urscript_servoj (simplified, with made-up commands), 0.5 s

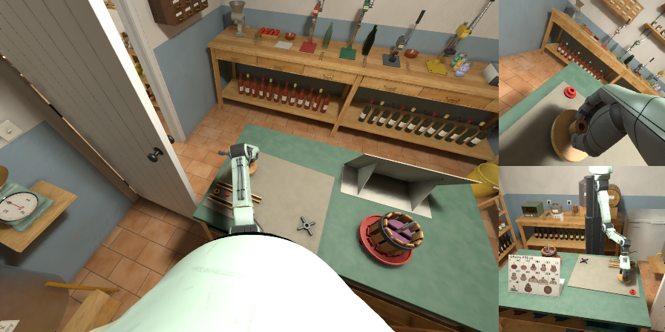R joints -6 22 78 -17 -67 28, 731 30 71, 0 0 -100, 94 -35 0, 26, tips 20 33 148, 31 78 150, 8 78 150, -14 50 72. Torso joints 794. Base. Camera 104 2 895, 59 2 -80, 3 -100 0
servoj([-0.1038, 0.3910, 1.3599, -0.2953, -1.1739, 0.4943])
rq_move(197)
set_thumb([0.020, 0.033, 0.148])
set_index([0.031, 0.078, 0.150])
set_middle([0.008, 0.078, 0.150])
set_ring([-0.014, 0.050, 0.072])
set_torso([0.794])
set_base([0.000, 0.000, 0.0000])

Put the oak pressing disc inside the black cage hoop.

servoj([-0.1029, 0.3914, 1.3785, -0.2921, -1.1929, 0.4873])
rq_move(231)
set_thumb([0.022, 0.058, 0.140])
set_index([0.029, 0.066, 0.146])
set_middle([0.008, 0.066, 0.145])
set_ring([-0.014, 0.051, 0.068])
